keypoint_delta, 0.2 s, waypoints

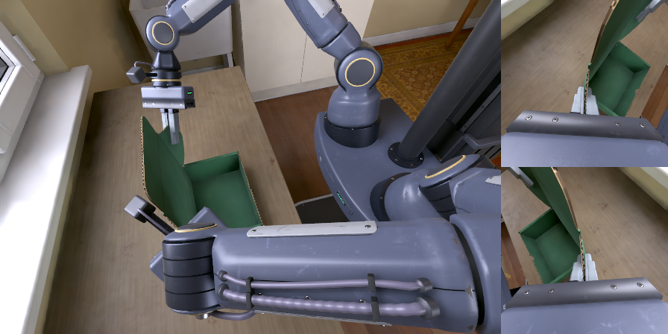R -212 447 418, -4 82 -58, -96 13 24, 3. L -140 445 172, -34 82 45, 68 -12 73, 3. Base. Camera 612, -4 81 59, 100 5 0

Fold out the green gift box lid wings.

R475505507548492501538495488 L478506478544491527528494534 B500501500
